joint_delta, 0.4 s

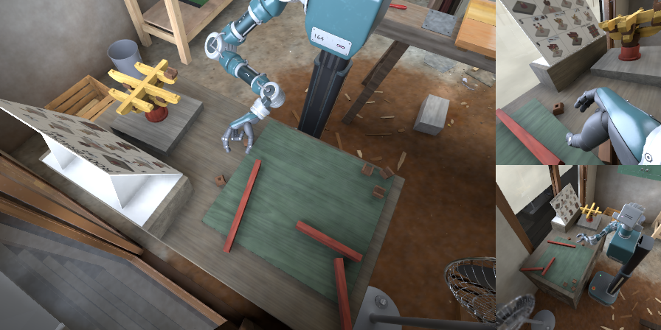R joints 28 40 -70 126 -20 -93 149, 486 -78 906, 67 38 -64, 48 -88 -1, 51, tips 15 14 124, 24 80 125, 6 80 125, -10 40 66, -21 39 60. Torso joints 745. Base. Camera 861 236 1707, -38 -28 -88, -58 81 0

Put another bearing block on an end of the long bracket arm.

R497480485513472465490501t500500500i500500500m500500500r500500500l500500500 B442489503
